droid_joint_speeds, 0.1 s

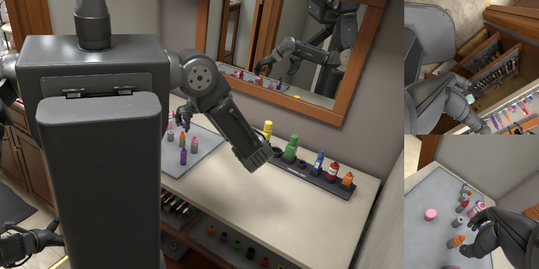R joints -10 37 0 117 38 -65 0, 428 -291 923, 0 0 -100, 96 28 0, 37, tips 13 14 105, 20 64 105, 6 64 106, -8 33 56, -18 33 50. L joints -54 7 2 96 107 -49 55, 147 115 815, 64 -73 22, -5 25 97, 81, tips 13 10 103, 18 -89 104, 3 -90 105, -11 -90 102, -24 -88 86. Torso joints 848. Base. Camera -620 -2 1621, 78 -28 -56, -28 -96 8

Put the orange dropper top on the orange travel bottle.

[0.00, 0.00, 0.00, 0.00, 0.00, 0.00, 0.00, 0.55, 0.000, 0.000, 0.000, 0.000, 0.000, 0.000, 0.000, 0.000, 0.000, 0.000, 0.000, 0.000, 0.000, 0.000, 0.000, 0.00, 0.00, 0.00, 0.00, 0.00, 0.00, 0.00, 0.00, 0.000, 0.000, 0.000, 0.000, 0.000, 0.000, 0.000, 0.000, 0.000, 0.000, 0.000, 0.000, 0.000, 0.000, 0.000, 0.000, 0.000, 0.000, 0.00]
